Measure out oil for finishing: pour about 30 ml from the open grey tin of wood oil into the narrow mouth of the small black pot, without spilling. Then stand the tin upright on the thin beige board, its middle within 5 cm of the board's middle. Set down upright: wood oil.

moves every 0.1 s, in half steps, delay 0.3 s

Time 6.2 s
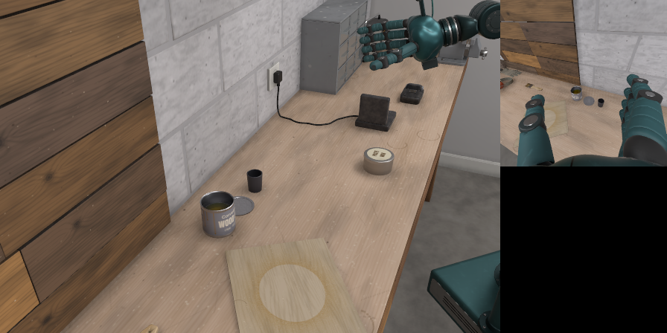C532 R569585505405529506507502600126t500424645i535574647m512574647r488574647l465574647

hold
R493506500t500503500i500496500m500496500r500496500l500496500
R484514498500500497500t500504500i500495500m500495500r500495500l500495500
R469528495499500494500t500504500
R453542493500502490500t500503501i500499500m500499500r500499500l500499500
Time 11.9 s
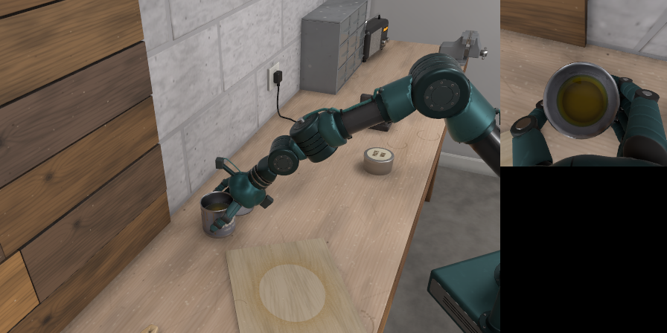C532 R479685495434575511517500598084t500445644i535542647m512548646r488548646l465540647

Rt500534495i500486498m500485499r500485499l500485498
Rt500533495
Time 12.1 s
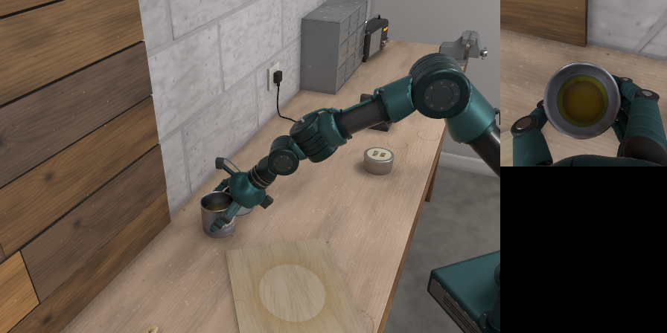C532 R479685495434575511517500599081t500448644i535541647m512547646r488547646l465541647

hold
hold
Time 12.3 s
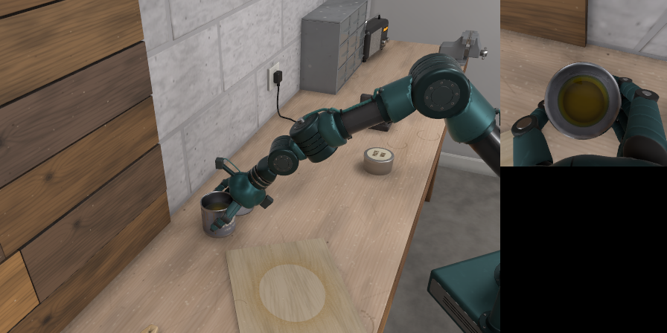C532 R479685495435575511517500599080t500449644i535541647m512547646r488547647l465541647

R502492504
R506482509
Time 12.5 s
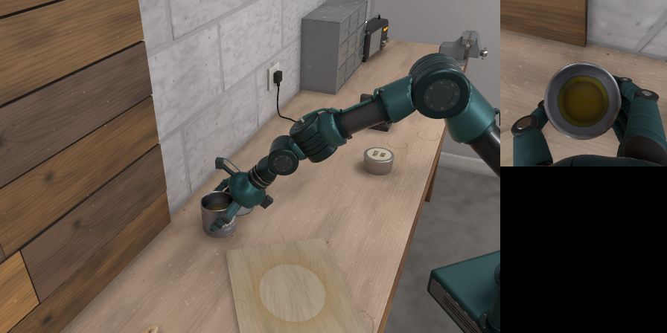C532 R479685495435575511517500598079t500449644i535541646m512547646r488547646l465540646

R511466515
R515454521
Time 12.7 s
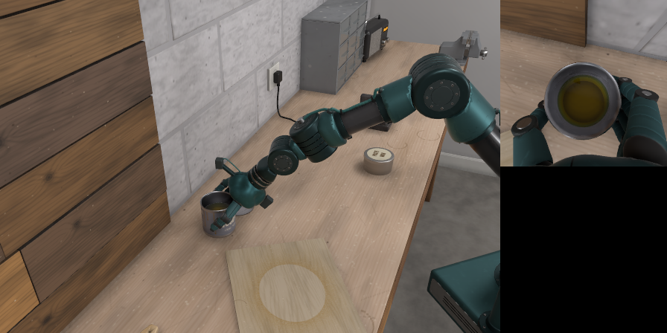C532 R479685495435575511517500598079t500449644i535541646m512547646r488547646l465540646

R522444534501504498500
R530442547501508496500
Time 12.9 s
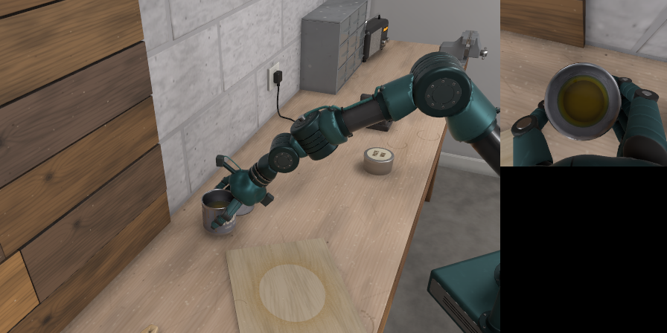C532 R479683496435575511517500598079t500449644i535540646m512547646r488547646l465540646

R545448567502514494500
R554464582504522491500
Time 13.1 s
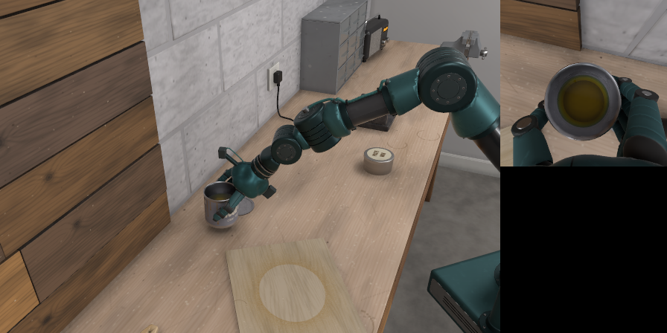C532 R481678498435575511517500598079t500449644i535540646m512547646r488547646l465540646

R560476591504526488500
R561480594505528486500
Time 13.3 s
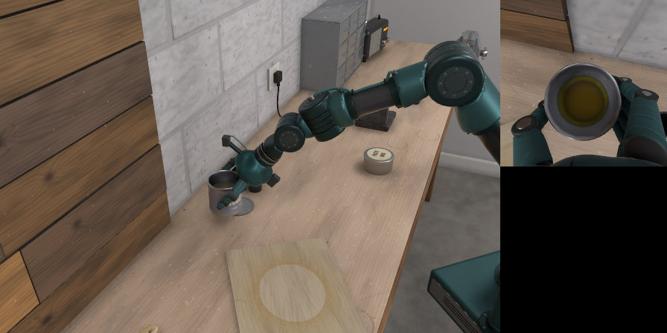C532 R485672504436576514521500598079t500449644i535540646m512547646r488547646l465540646

R561482594505528486500
R561482594508526486500
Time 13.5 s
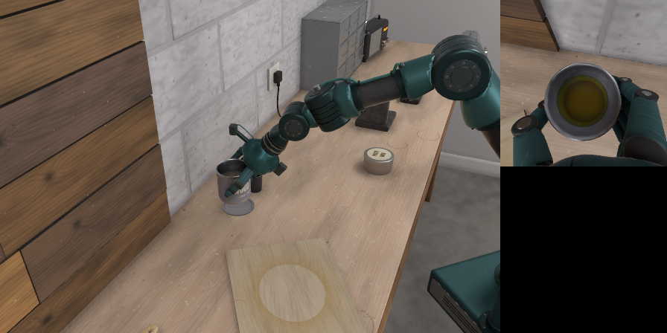C532 R490669513440578520529497596079t500449644i535540646m512547646r488547646l465540646

R553484583510510483500
R546488573515496476500
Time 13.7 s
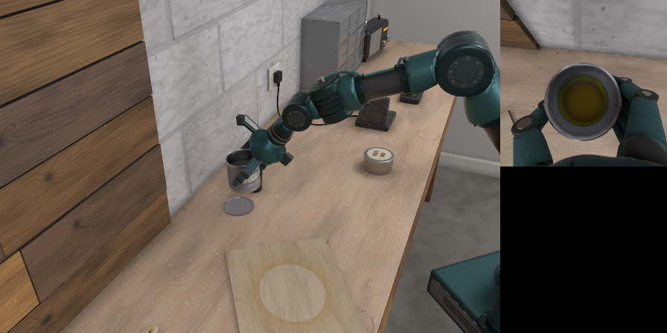C532 R497668522446580527538494592079t500449644i535540646m512547646r488547646l465540646

R534492555516482475500
R525494540516476475500
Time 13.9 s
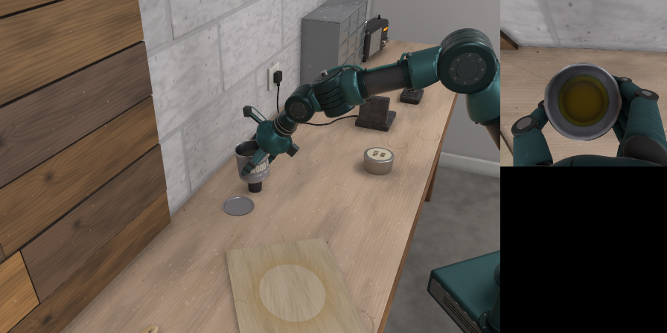C532 R503666532452582533545490589079t500450644i535540646m512547646r488547646l465540646

R522494534516474477500
R519494531516474477500
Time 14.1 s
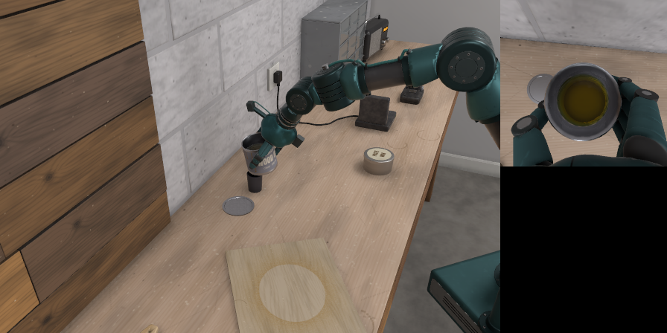C532 R507665538458584535540482590079t500450644i535540646m512547646r488547646l465540646

R519496529515476479500
R516498526511478481500
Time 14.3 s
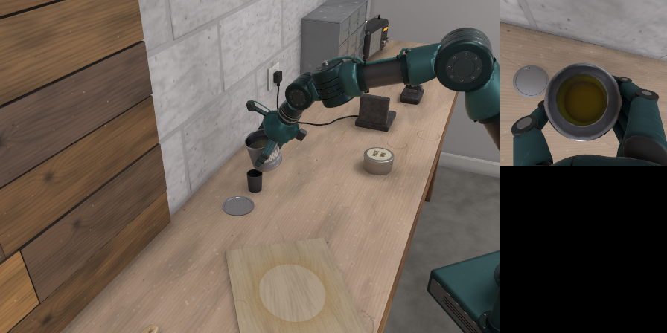C532 R510665542462585536530474592079t500450644i535540646m512547646r488547646l465540646

R513498519509482484500
R511498515508488489500
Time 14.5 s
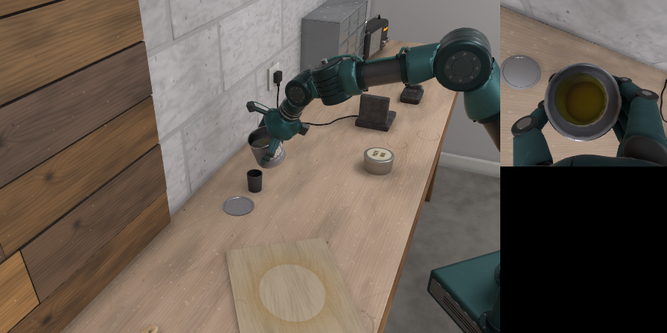C532 R512664545465586538519467592079t500450644i535540646m512547646r488547646l465540646

R507496510506492492500
R504496508504496495500
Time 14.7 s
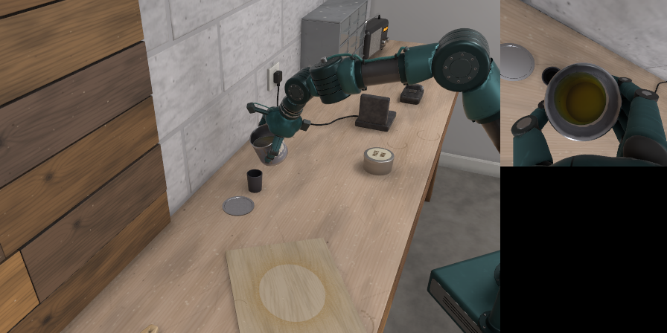C532 R514664548468587539510463592079t500450644i535540646m512547646r488547646l465540646

R500498503502498497500
hold
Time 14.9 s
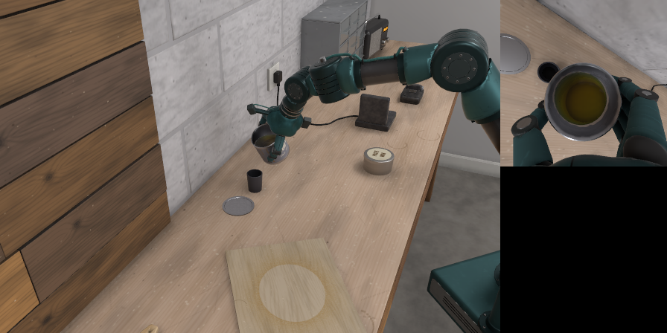C532 R515664549470587540505460591079t500450644i535540646m512547646r488547646l465540646

hold
hold
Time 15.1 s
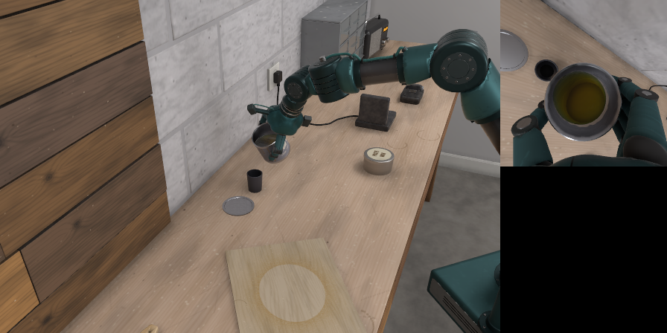C532 R515664550471587540503459591079t500450644i535540646m512547646r488547646l465540646

hold
hold
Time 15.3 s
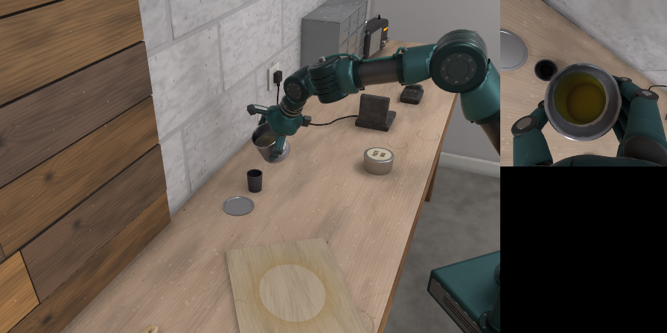C532 R515664550471587540503459591079t500449644i535540646m512547646r488547646l465540646

hold
hold
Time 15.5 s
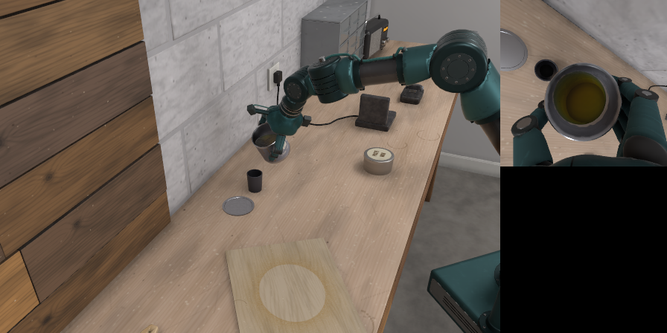C532 R515664550471587540503459591079t500449644i535540646m512547646r488547646l465540646

hold
hold
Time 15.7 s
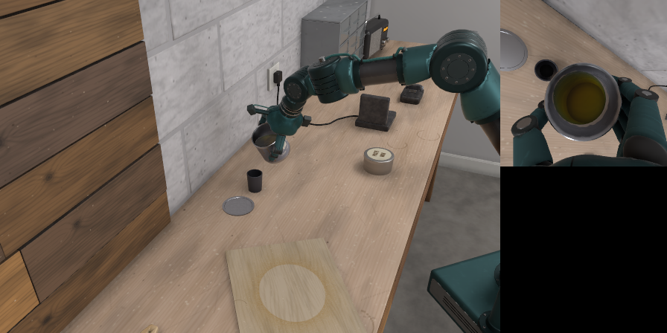C532 R515664550471587540503459591079t500449644i535540646m512547646r488547646l465540646

hold
R500502500
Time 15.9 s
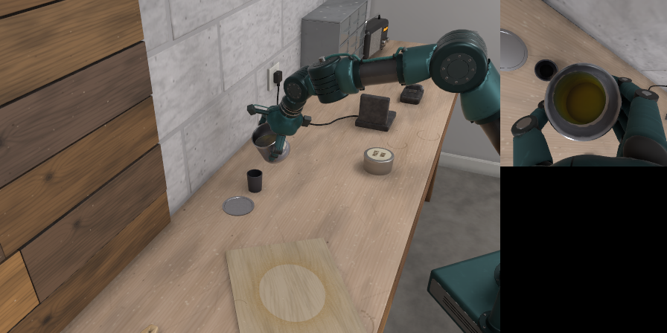C532 R515664550471587540503459591079t500449644i535540646m512547646r488547646l465540646

R498508499501498498500
R497516498504498498500
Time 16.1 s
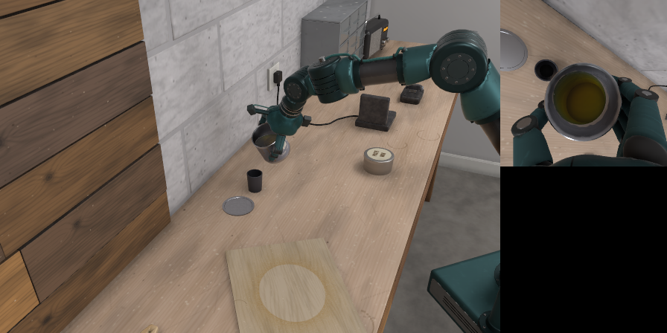C532 R515664550471587540503459591079t500449644i535540646m512547646r488547646l465540646

R494520495504498498500
R492524494504500495500
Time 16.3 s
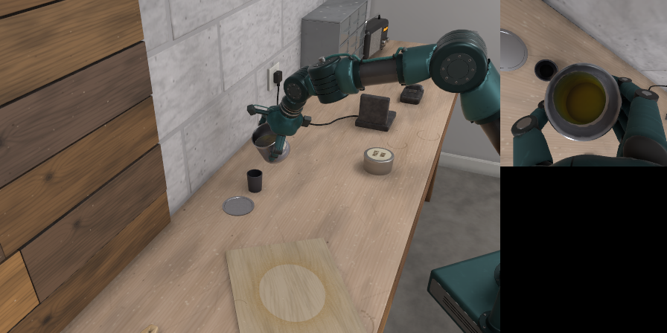C532 R515664550471587540503459591079t500449644i535540646m512547646r488547646l465540646

R492526494504500495500
R492528494505500496500
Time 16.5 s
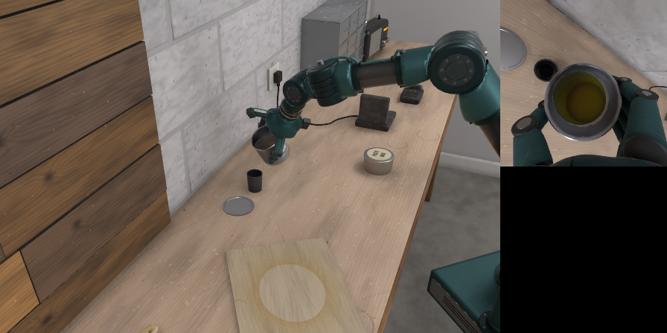C532 R514666550471586542502457590079t500449644i535540646m512547646r488547646l465540646

R494522495505500496500
R494516495506500495500
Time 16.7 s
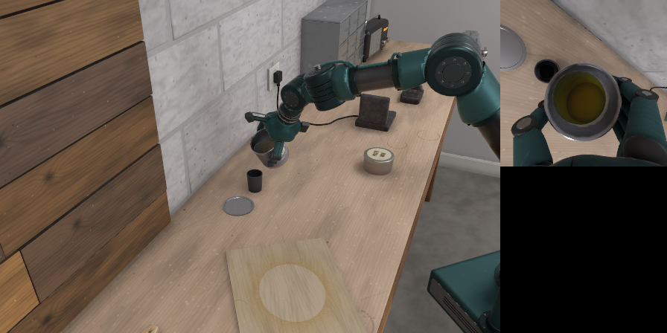C532 R513669549473586542501456590079t500449644i535540646m512547646r488547646l465540646

R497508498508500493500
R500504497508500493500
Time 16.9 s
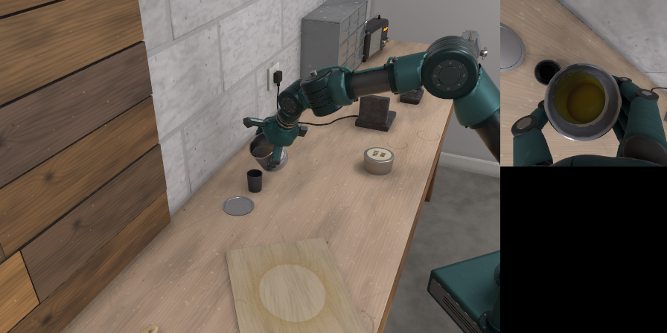C532 R513672549473586544500455589079t500449644i535540646m512547646r488547646l465540646

R500502497505500494500
R498500499504500495500
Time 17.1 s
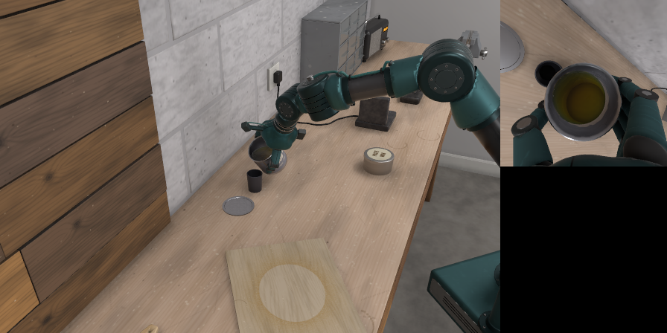C532 R512673548475586546499453588079t500449644i535540646m512547646r488547646l465540646

R500498500505500496500
R500498500
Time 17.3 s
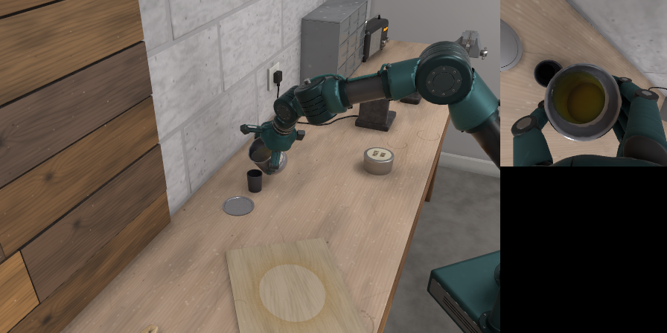C532 R512674548477585548498451587079t500449644i535540646m512547646r488547646l465540646

R500500500502500497500
hold
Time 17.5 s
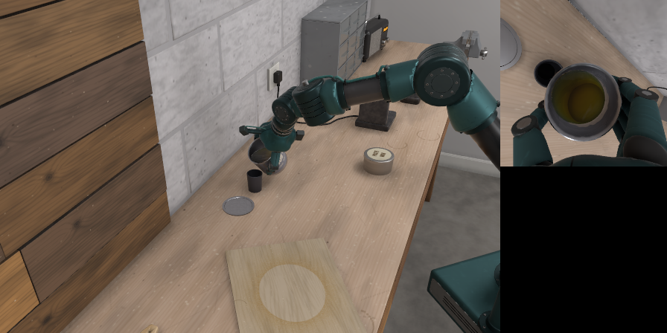C532 R512674548479585549497450586079t500449644i535540646m512547646r488547646l465540646

R500500500502500497500
hold
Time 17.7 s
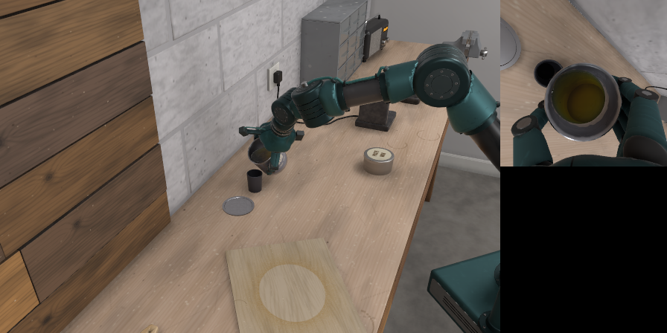C532 R512674548479584550497449586079t500449644i535540646m512547646r488547646l465540646

R500498497
R501496498503500500500
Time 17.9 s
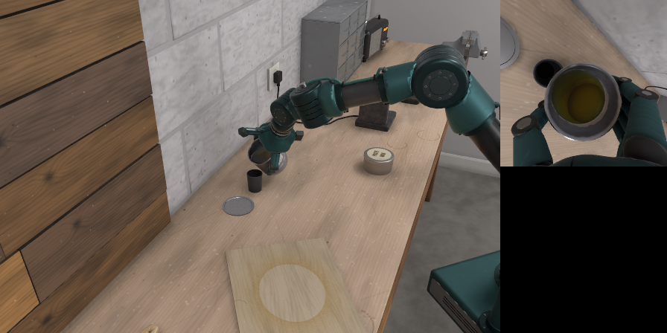C532 R512674548480584550497448586079t500449644i535540646m512547646r488547646l465540646

hold
R500500500502500497500
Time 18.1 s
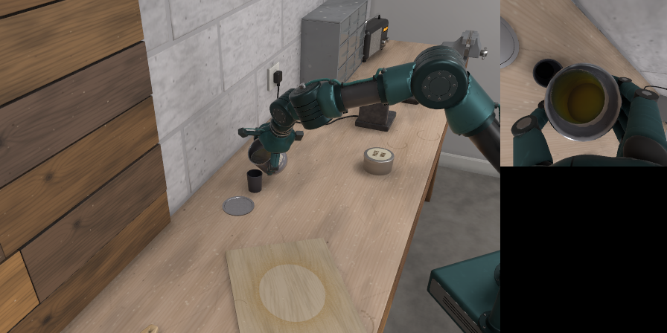C532 R512674548481584551496448585079t500449644i535540646m512547646r488547646l465540646

hold
R498500499
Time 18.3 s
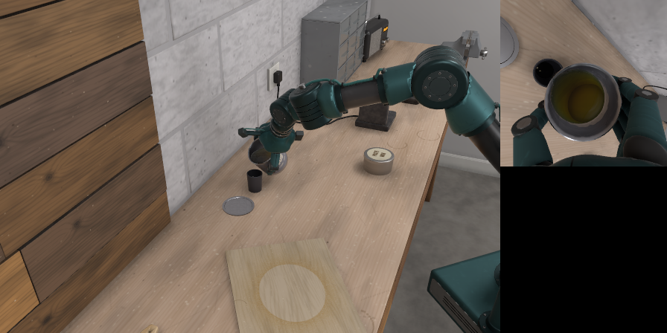C532 R512674548481584551496447585079t500449644i535540646m512547646r488547646l465540646

hold
hold
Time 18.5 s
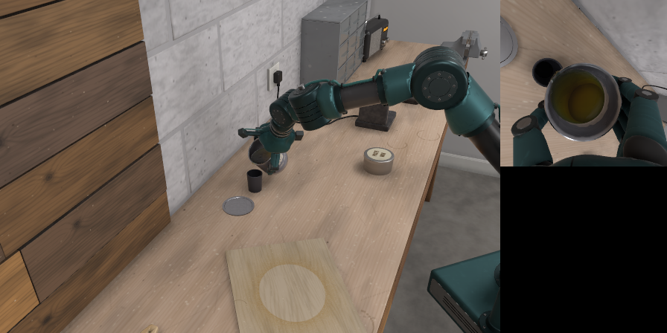C532 R512674548482584552495447584079t500449644i535540646m512547646r488547646l465540646

hold
hold
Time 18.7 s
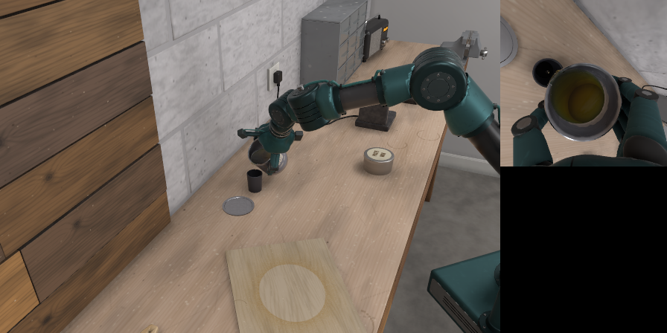C532 R512674548482584552495447584079t500449644i535540646m512547646r488547646l465540646

hold
hold
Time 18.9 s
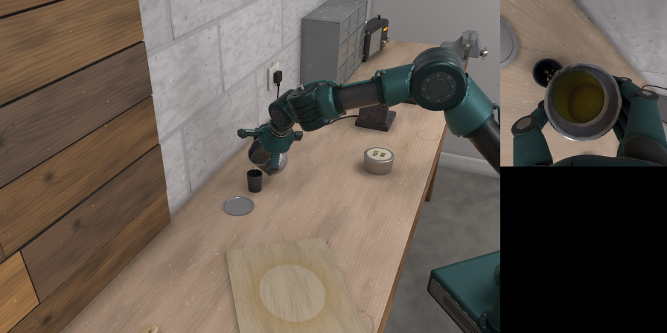C532 R512674548482584552495447584079t500449644i535540646m512547646r488547646l465540646

hold
R500498500503500500500
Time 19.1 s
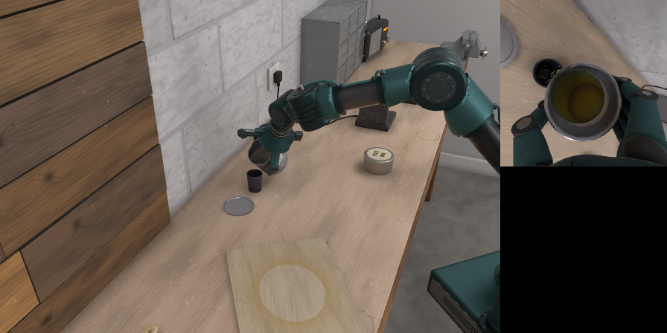C532 R512674548482584552495447584079t500449644i535540646m512547646r488547646l465540646

hold
hold
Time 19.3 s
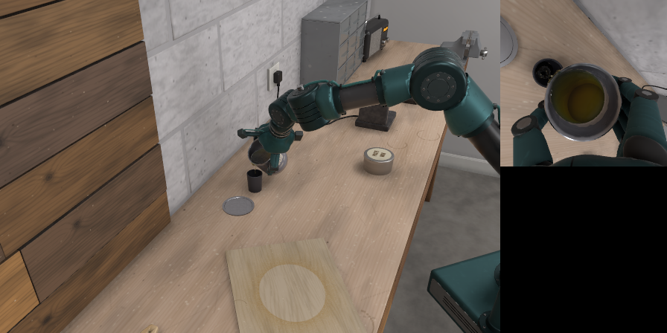C532 R512674548482584552495447584079t500449644i535540646m512547646r488547646l465540646

hold
hold
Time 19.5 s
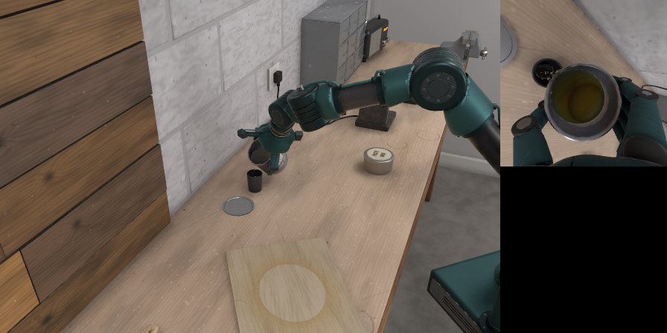C532 R512674548482583553495446584079t500449644i535540646m512547646r488547646l465540646

hold
hold
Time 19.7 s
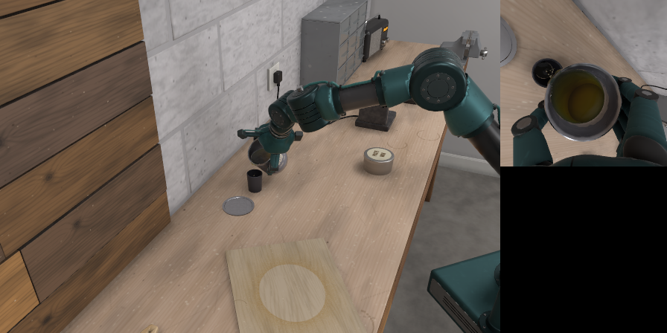C532 R512674548482583553495446584079t500449644i535540646m512547646r488547646l465540646

hold
hold
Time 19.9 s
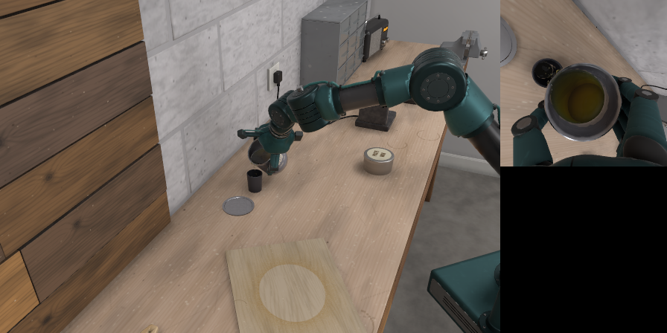C532 R512674548482583553495446584079t500449644i535540646m512547646r488547646l465540646

hold
hold
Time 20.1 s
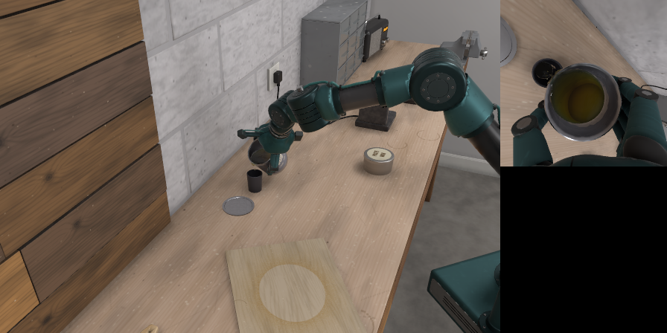C532 R512674548482583553495446584079t500449644i535540646m512547646r488547646l465540646

hold
R500498500501500498500
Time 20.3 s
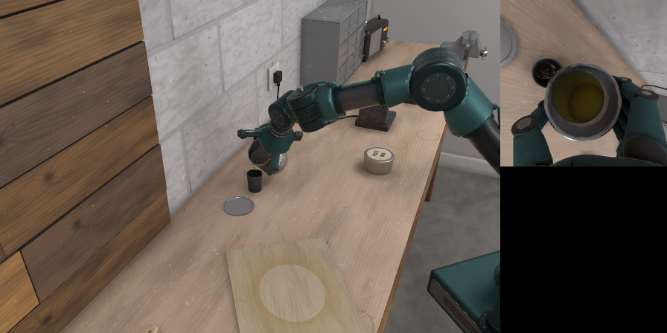C532 R512674548482583553495446584079t500449644i535540646m512547646r488547646l465540646

hold
R500498497501500498500
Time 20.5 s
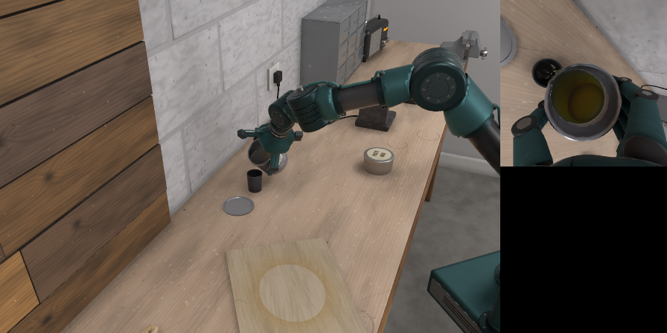C532 R512674548482583553495446584079t500449644i535540646m512547646r488547646l465540646

hold
R500500500501500498500
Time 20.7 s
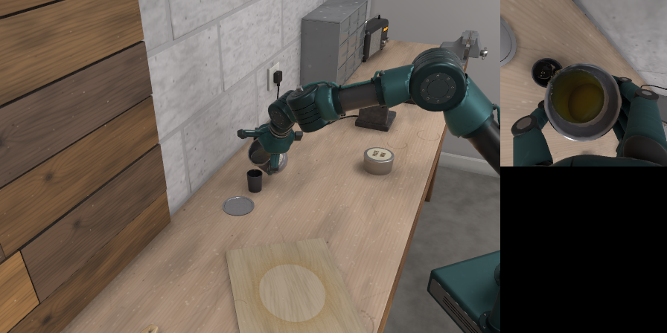C532 R512674548483583553495445584079t500450644i535540646m512547646r488547646l465540646

hold
R500498500
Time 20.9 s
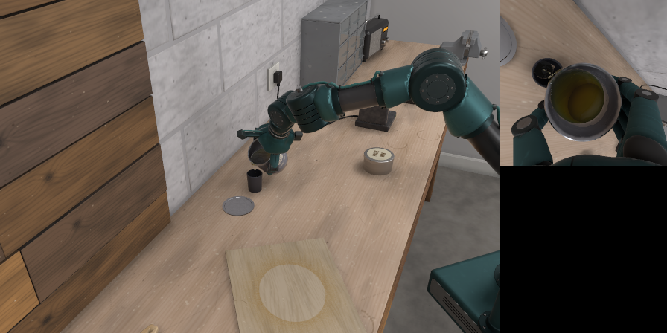C532 R512674548483583553495445583079t500449644i535540646m512547646r488547646l465540646

hold
hold
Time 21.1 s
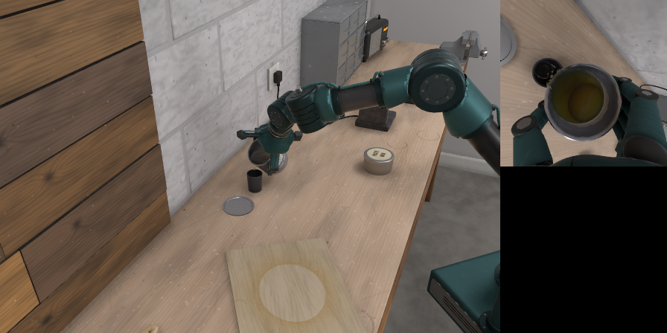C532 R512674548483583554494445583079t500449644i535540646m512547646r488547646l465540646

hold
hold
